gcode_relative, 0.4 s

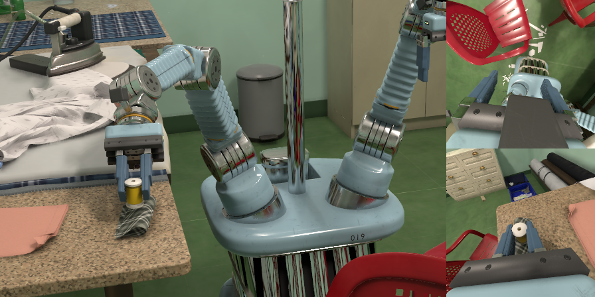R 710 -470 894, 86 -12 -50, -14 -99 0, 26. L 425 202 948, 0 0 -100, 0 -100 0, 94. Camera 1815 -500 1369, -92 15 -35, 18 98 -6

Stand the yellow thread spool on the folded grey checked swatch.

T1 G91 G1 X-0.5 Y-3.8 Z-18.6 A0.0 B0.0 C0.0 S0.0
